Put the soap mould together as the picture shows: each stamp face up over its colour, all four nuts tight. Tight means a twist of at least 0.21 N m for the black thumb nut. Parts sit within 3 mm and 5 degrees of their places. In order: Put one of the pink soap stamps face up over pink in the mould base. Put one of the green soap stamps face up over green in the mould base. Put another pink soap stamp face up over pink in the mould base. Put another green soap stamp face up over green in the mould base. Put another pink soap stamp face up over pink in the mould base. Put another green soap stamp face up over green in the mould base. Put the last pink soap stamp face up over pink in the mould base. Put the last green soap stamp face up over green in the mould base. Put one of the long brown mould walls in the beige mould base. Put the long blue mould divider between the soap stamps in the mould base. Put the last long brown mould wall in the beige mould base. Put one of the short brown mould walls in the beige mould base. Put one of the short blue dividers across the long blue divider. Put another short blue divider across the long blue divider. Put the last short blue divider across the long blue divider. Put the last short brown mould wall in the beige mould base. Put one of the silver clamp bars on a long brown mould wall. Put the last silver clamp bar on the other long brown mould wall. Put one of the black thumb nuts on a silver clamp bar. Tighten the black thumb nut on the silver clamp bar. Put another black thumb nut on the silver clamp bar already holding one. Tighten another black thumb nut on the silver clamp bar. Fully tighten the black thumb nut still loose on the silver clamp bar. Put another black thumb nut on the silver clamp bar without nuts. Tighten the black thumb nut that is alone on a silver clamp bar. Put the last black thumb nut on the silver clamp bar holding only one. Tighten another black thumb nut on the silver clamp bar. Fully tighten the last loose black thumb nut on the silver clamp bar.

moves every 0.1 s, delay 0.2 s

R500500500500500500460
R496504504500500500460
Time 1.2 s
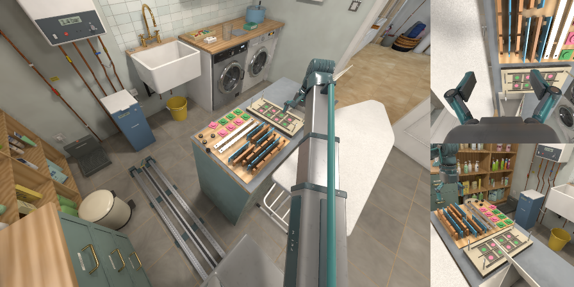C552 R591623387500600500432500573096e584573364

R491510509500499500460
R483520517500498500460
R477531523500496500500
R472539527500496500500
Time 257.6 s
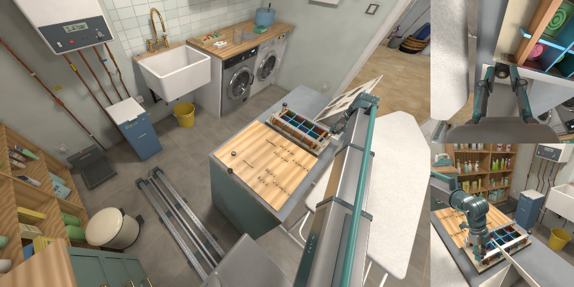C552 R678660403508599514413501549028e659605375

R499500500507570511500
R499500500507570511500
R499500500508570511500
R499500500508569510500
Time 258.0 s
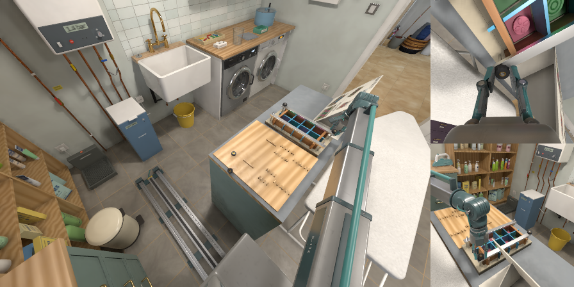C552 R678660403508599512487489599029e659605375

R499500500507566509500
R499500500505547506500
hold
hold
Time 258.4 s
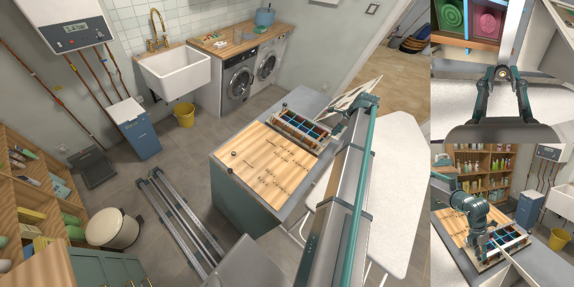C552 R678660403507599512556486581029e659605375

hold
R499500500501500500500
hold
R499500500501499500515
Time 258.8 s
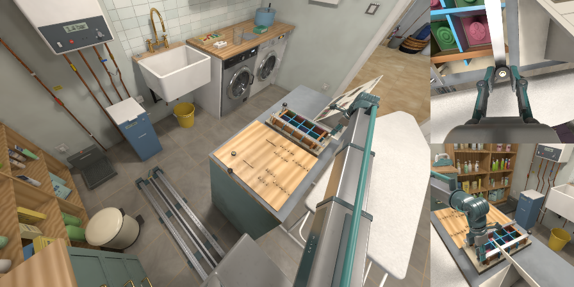C552 R678660403507599513579487559029e659605375

R499500500501495499512
R499500500500487498500
R500500500499468496500
R501500500497450493500
R501500500496437491500
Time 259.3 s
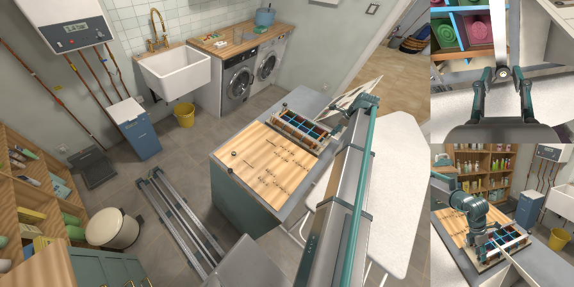C552 R677660403507599514574486566041e659606374

R500500500495432490500
R500500500495431490500
R500500500495430490500
R500500500495430491500
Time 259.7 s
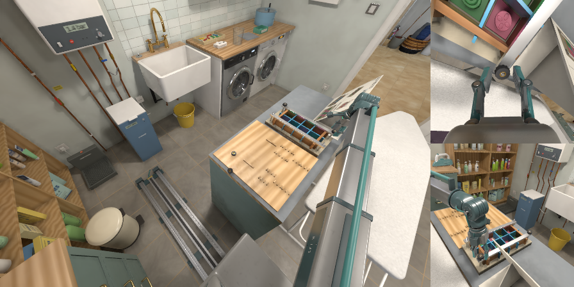C552 R678660403507599514510485598041e659606374

R500500500495430491500
R500500501495431490500
R500500501495431490500
R500500500495431490500
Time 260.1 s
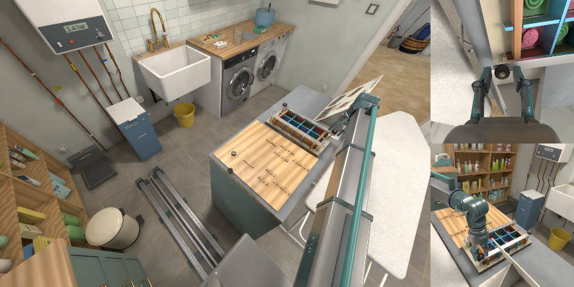C552 R678660403507599514433494574041e659606374

R500500500495431490500
R500500500495431491500
R500500500495431491500
R500500500495430490500
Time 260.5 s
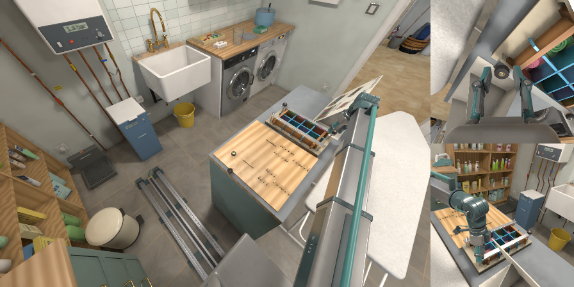C552 R678660403507599514401505511041e659606374

R500500500496430490500
R500500500496430490500
R500500500496435491500
R500500500497454494500
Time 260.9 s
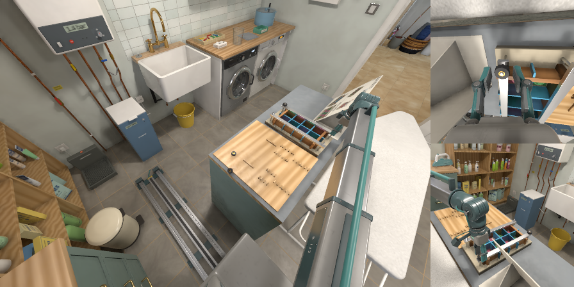C552 R677660403507599514433515427041e659606374

R500500500498476497500
hold
hold
hold
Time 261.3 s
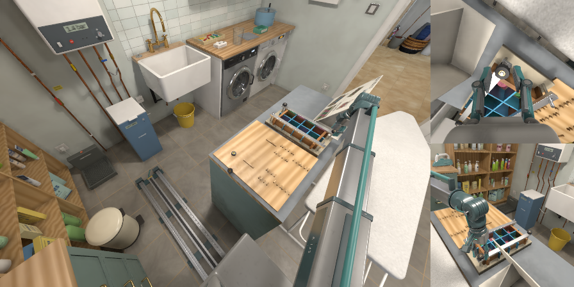C552 R678660403506599514479515403041e660606374

R500500500501505500460
R500500500501513501500
R500500500502531504500
R500500500503550507500
R500500500504563509500
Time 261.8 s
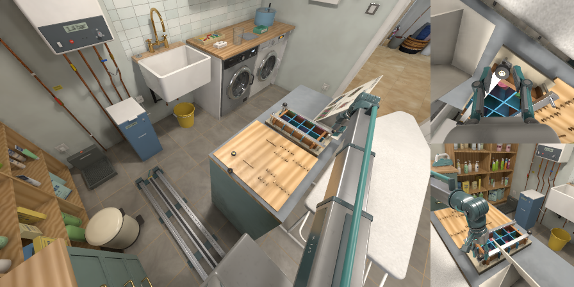C552 R678660403507599514474515405040e659606374

R500500500505568510500
R500500500505569510500
R500500500505569510500
R500500500505570510500
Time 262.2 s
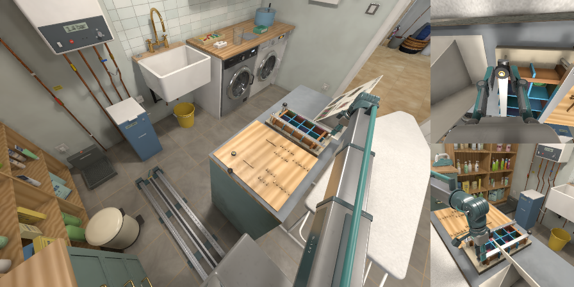C552 R678660403507599513420514441029e659606375

R499501500505570510500
R499501500505570510500
R499501500505569511500
R499500500505569511500
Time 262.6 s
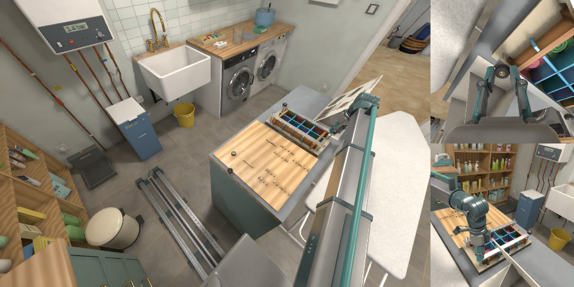C552 R678660403508599514402505520028e659606374

R499500500506569512500
R499500500506569511500
R499500500507570511500
R499500500507570511500
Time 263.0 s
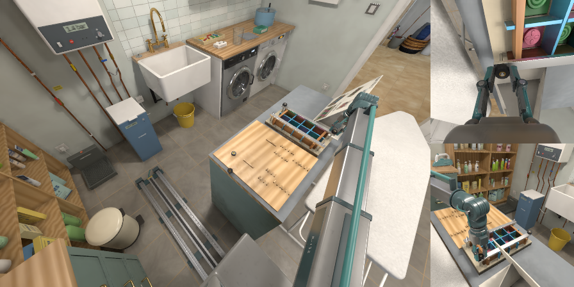C552 R678660403509599512448494585028e659606375

R499500500508570510500
R499500500508569510500
R499500500507566509500
R499500500506547506500
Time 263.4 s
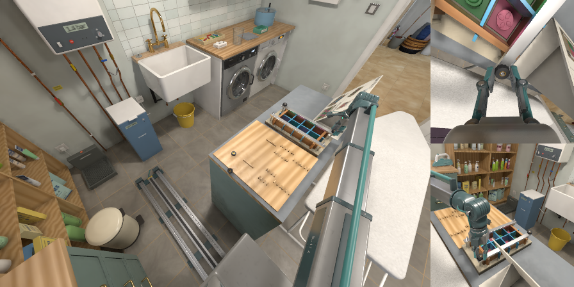C552 R678660403507599511519487597029e659606376

hold
R499500500502507501500
hold
hold
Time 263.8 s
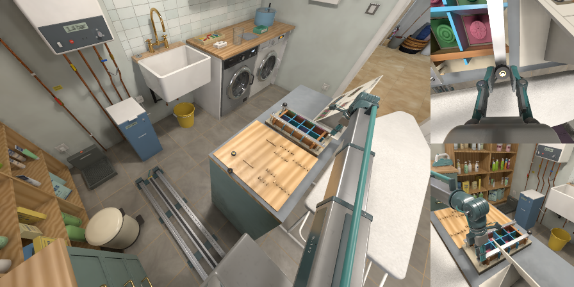C552 R678660403507599513579487560029e659606375

R499500501501495499515
R499500501500487498512
R499500500499468495500
R500500500497450493500
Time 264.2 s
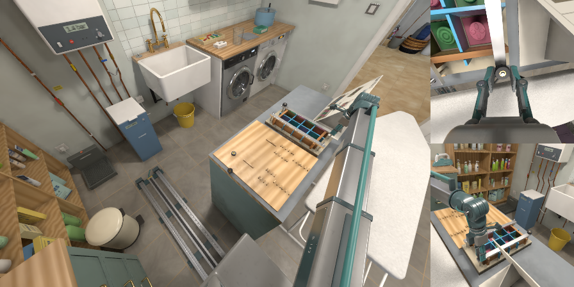C552 R678660403507599513579487560029e660606375

R501500500496437491500
R500500500495432491500
R500500500495431490500
R500500500495430490500
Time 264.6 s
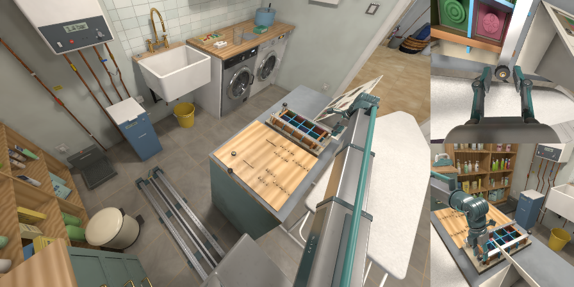C552 R677660403507599514540484590041e659606374

R500500500495430490500
R500500500495431490500
R500500500495431491500
R500500500495431491500
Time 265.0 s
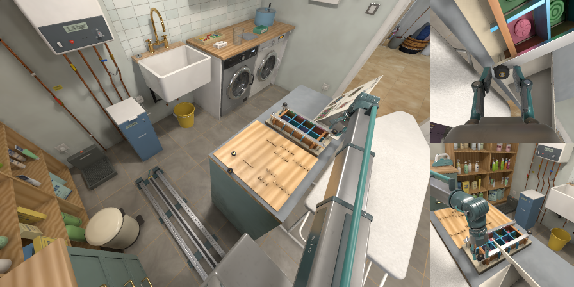C552 R677661403507599514459490591041e659606374

R500500500495430491500
R500500500496431490500
R500500500496431490500
R500500500496431490500
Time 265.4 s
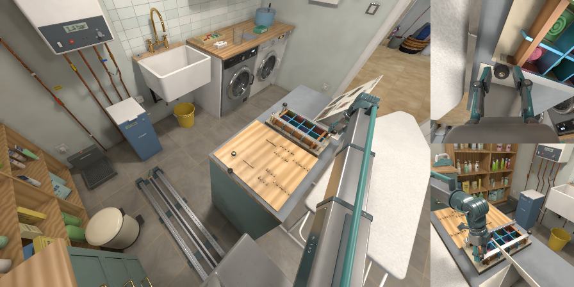C552 R677661403507599514405502531041e659606374

R500500500495430490500
R500500500495430490500
R500500500495431490500
R500500500495435491500
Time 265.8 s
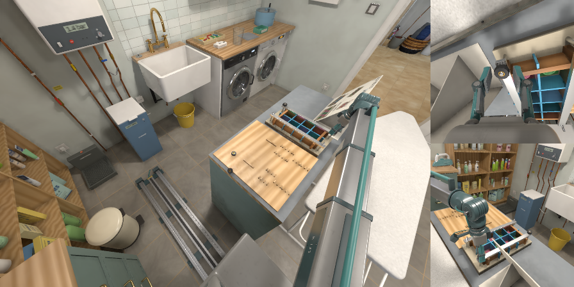C552 R677661403507599514409512461041e659606374

R500500500497454493500
R500500500498475496500
R500500500500492499500
hold
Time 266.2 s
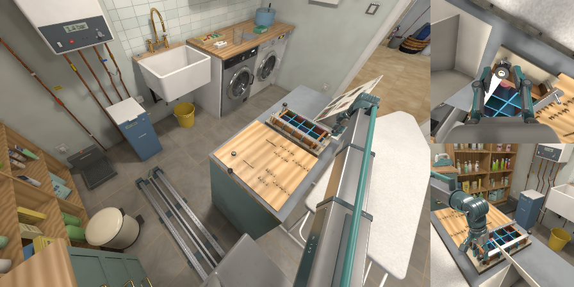C552 R677661403507599514472515405041e659606374

hold
R500500500500505501460
R500500500501513502500
R500500500502532504500
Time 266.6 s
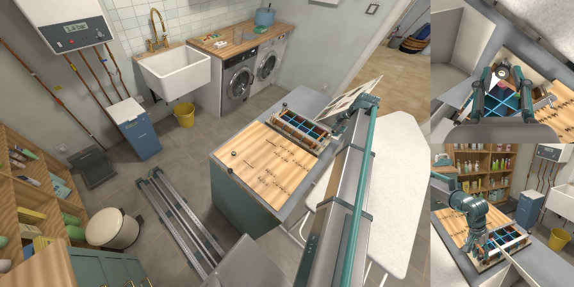C552 R678661403507599514479515403041e659606374

R500500500503550507500
R500500500504563509500
R500500500505568509500
R500500500505569509500
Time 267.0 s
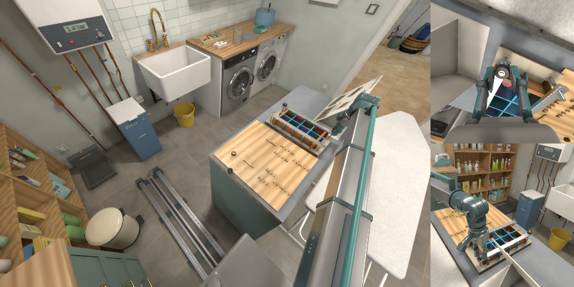C552 R677661403507599514458515410030e659606374

R500500500505570510500
R500500499505570510500
R500501499505570511500
R499501499505569510500
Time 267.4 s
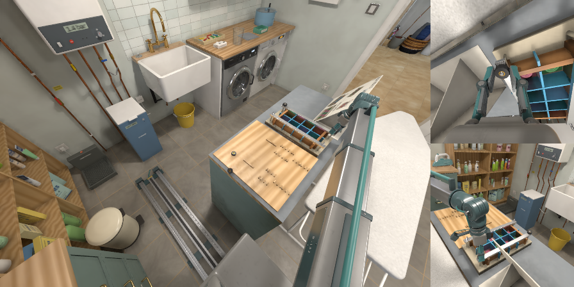C552 R678660403507599514403510478029e659606374

R499501499505569511500
R499500500505569511500
R499500500505569511500
R499500500506570512500
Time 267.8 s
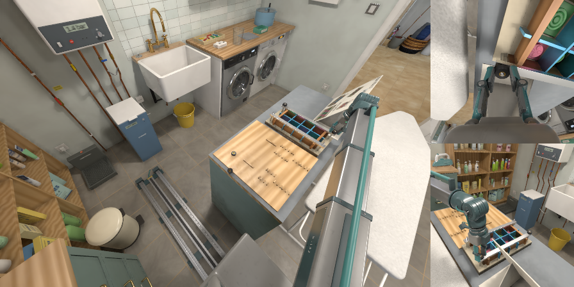C552 R678661403508599514413500549029e659606374

R499500500507570511500
R499499500507570511500
R499499500507569510500
R499500500507569510500
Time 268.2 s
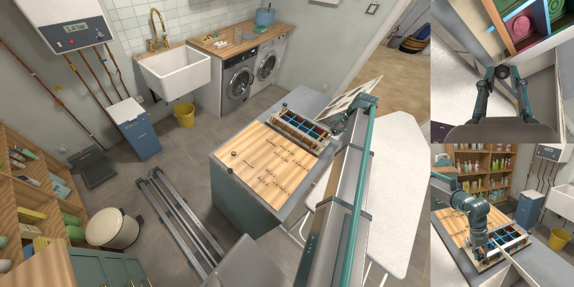C552 R678661403508599512487489599029e659606375

R499500500507566509500
R499500500506547506500
R499500500504525503500
hold
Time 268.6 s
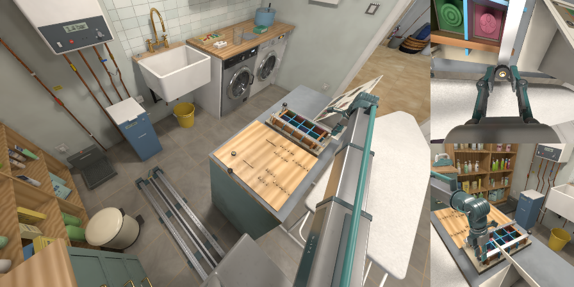C552 R678661403507599512564487576029e659606375

hold
hold
R499500500501494499514
R499500500501487498512
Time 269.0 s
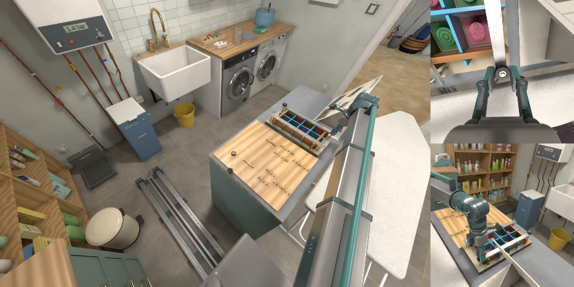C552 R678661403507599513580487559029e660606375

R499500500499468495500
R500500500498450493500
R501500500496436491500
R501500500496432490500
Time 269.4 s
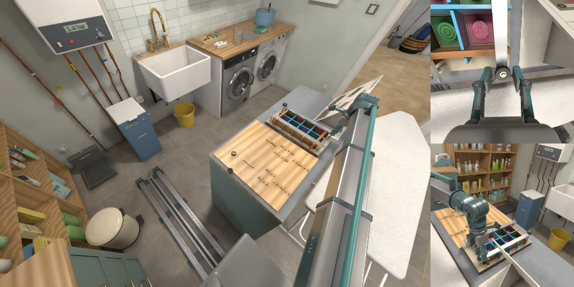C552 R677661403507599514570486570041e659606374

R500499500495431490500
R500500500495431490500
R500500500495430490500
R500500500495430490500
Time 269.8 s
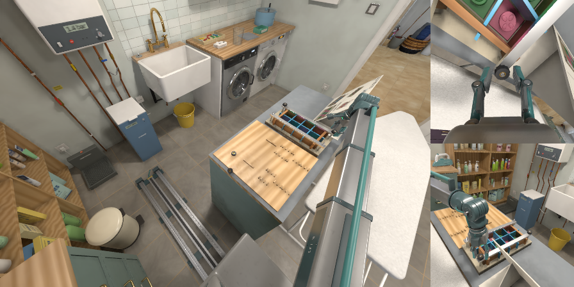C552 R678661403507599514500486599041e659606374

R500500500495430490500
R500500500495431490500
R500500500495431491500
R500500500495431491500
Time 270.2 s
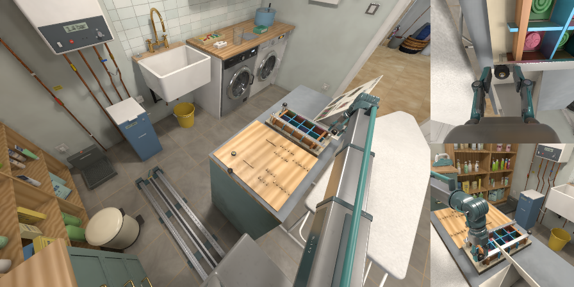C552 R677661403507599514433494574041e659606374

R500500500495431491500
R500500500496431490500
R500500500496431490500
R500500500496430490500
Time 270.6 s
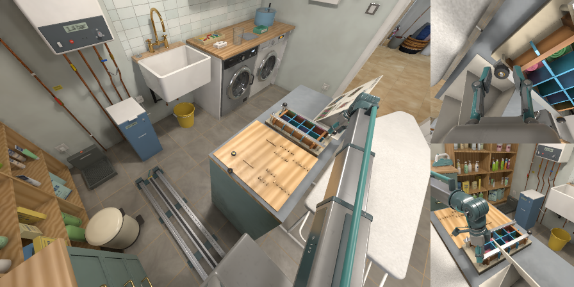C552 R677661403507599514400507501041e659606374

R500500500495430490500
R500500500495434491500
R500500500497454493500
R500500500498476496500
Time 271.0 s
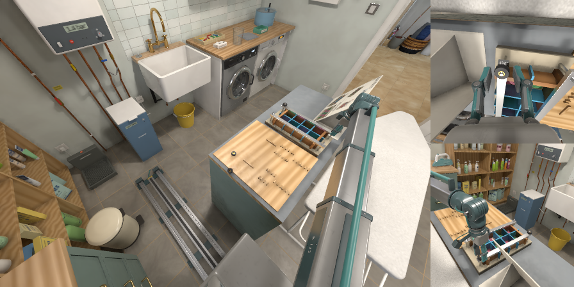C552 R678661403507599514441515420041e659606374

hold
hold
hold
R500500500501505501460
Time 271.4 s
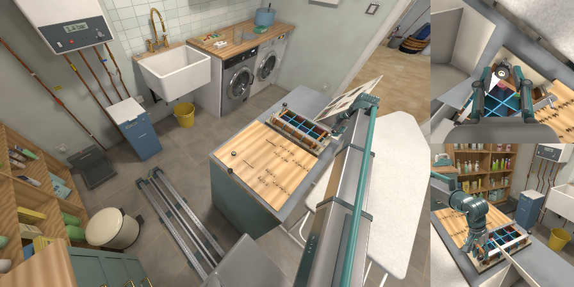C552 R677661403507599514479515403041e659606374

R500500500501513502500
R500500500502531505500
R500500500503550507500
R500500500505563509500
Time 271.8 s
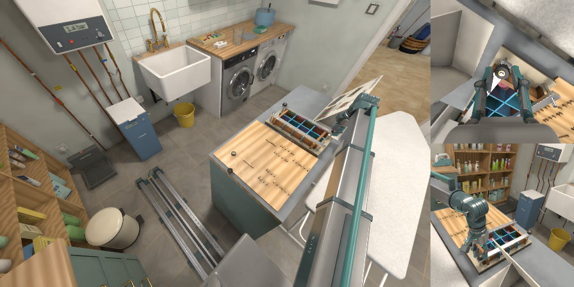C552 R678661403507599514471515406031e659606374

R500500500505568509500
R500500500505569510500
R500500500505570510500
R500500500505570510500
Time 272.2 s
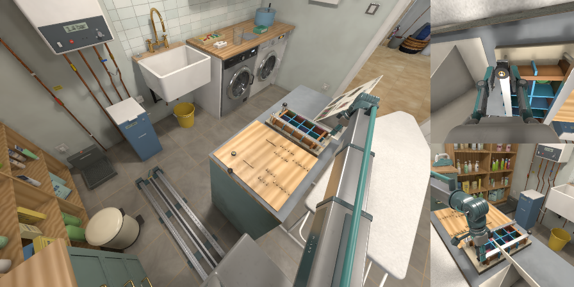C552 R678661403507599514415513450029e659606374

R500501499505570510500
R499501499505569511500
R499501499505569511500
R499500500505569511500
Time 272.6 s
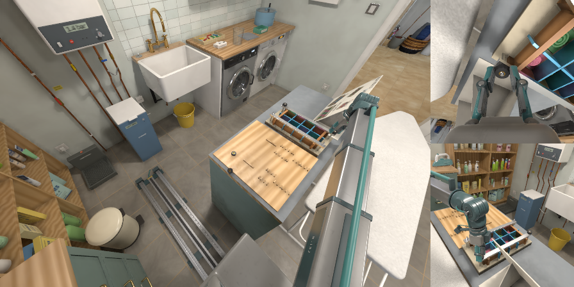C552 R678661403508599514405504530029e659606374

R499500500505569511500
R499500500506570512500
R499500500507570512500
R499500500507570511500
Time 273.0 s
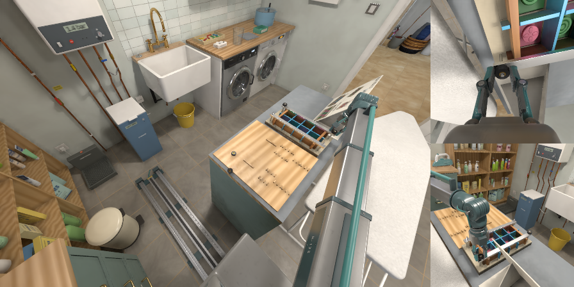C552 R678661403509599513448494585029e658606375

R500500500507569510500
R500500500507569510500
R500500500507566509500
R499500500506547506500
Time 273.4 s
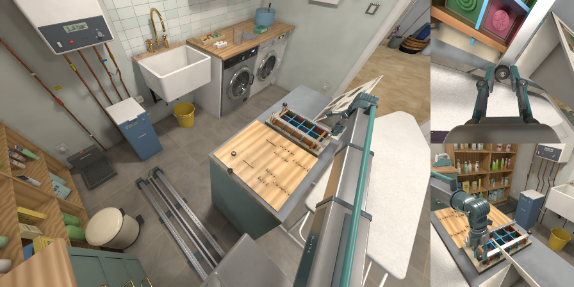C552 R678661403507599512538487591029e659606375

hold
hold
hold
hold
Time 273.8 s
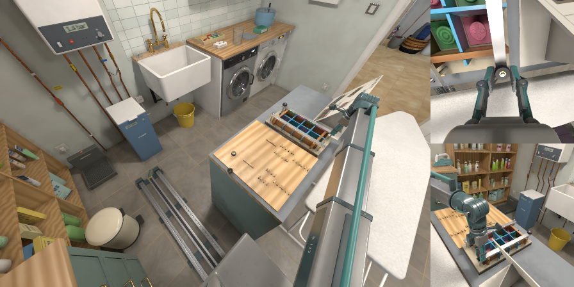C552 R678661403506599513579487560029e660606375

R500500500501495499514
R500500500500487498512
R499500500499468495500
R500500500498450492500
R500500500496437491500
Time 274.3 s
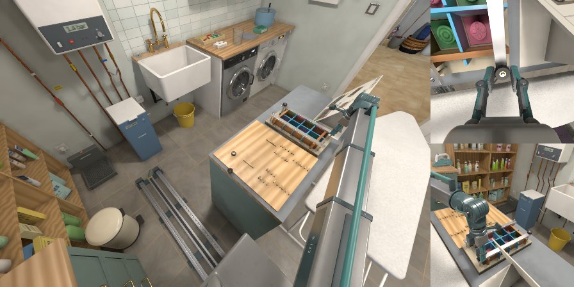C552 R678661403506599513576487563034e660606375

R500500500496432490500
R500500500495431490500
R500500500495431490500
R500499500495431490500
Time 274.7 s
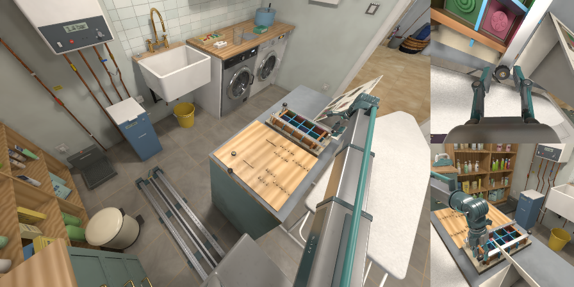C552 R678661403507599514520485597041e659606374

R500500500495431490500
R500500500495430491500
R500500500495430490500
R500500500495430490500
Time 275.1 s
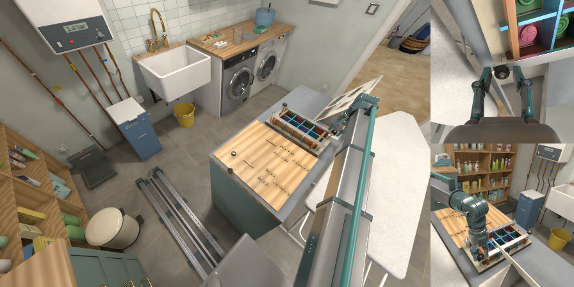C552 R677661403507599514450491586041e659606374

R500500500495431490500
R500500500495431490500
R500500501495431490500
R500500500495431490500
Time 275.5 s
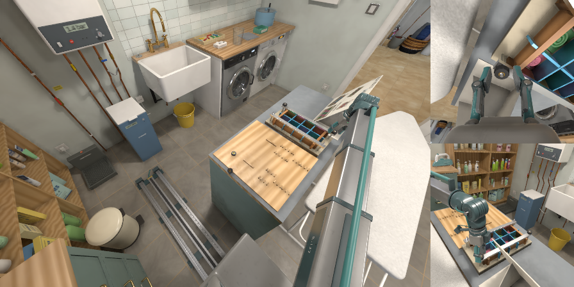C552 R677661403507599514401506511041e659606374

R500500500495431491500
R500500500495431491500
R500500500496434491500
R500500500497453493500
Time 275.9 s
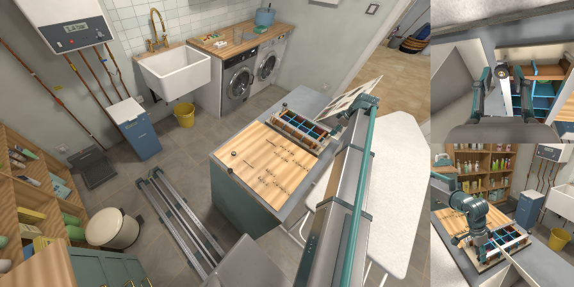C552 R677661403507599514426514435041e659606374

hold
hold
R500500500500499500500
hold
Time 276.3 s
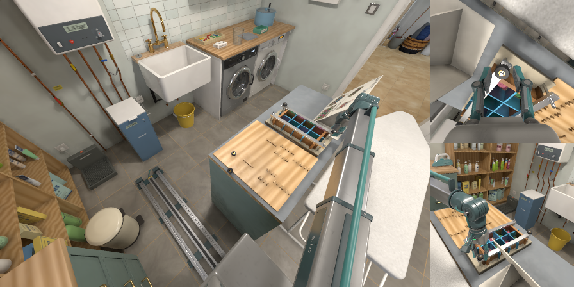C552 R678661403507599514476515404041e659606374

R500500500500501500460
R500500500500505501500
R500500500501512502500
R500500500502531504500
R500500500504550507500
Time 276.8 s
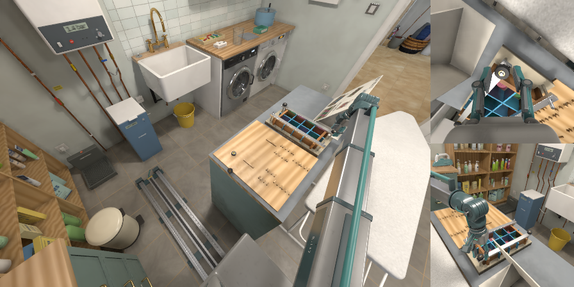C552 R677661403507599514477515404041e659606374

R500500500504563509500
R500500500505568510500
R500500500505569510500
R500500500505570510500
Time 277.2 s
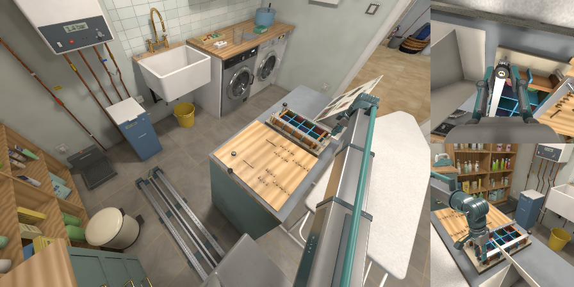C552 R678661403507599514434515426030e659606374

R500500499505569510500
R500500499504569510500
R499501499505569510500
R499501499505570511500
